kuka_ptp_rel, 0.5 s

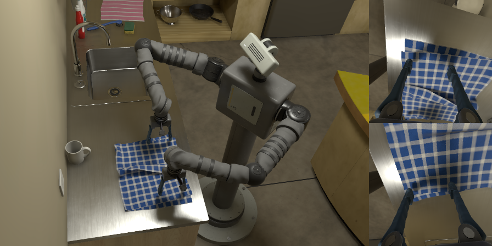R joints 115 59 -121 127 -112 90 -18, 408 -267 48, 0 0 -100, 83 -56 1, 100. L joints 82 7 -79 70 -141 120 77, 586 -23 48, -1 0 -100, 82 -57 0, 100. Camera 1343 523 1567, -55 -38 -75, -64 76 8

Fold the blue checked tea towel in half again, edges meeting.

R: PTP_REL {A1 -3.30, A2 0.21, A3 -0.92, A4 -0.64, A5 -1.87, A6 -2.88, A7 0.87}
L: PTP_REL {A1 -2.38, A2 -0.29, A3 -0.35, A4 -0.97, A5 -0.77, A6 -2.41, A7 0.51}
